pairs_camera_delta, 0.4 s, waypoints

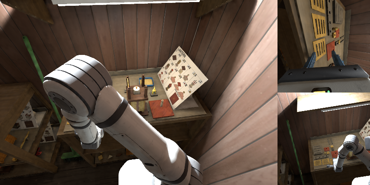R -230 168 745, -11 -18 98, -8 -98 -18, 53. Head -6 46. Camera 722, 0 -69 -72

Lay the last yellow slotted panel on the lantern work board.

position x=+1 y=+0 z=-8 rotation rx=-0.1 ry=+0.1 rz=+0.0 | head pan=+0.0 tilt=-0.1
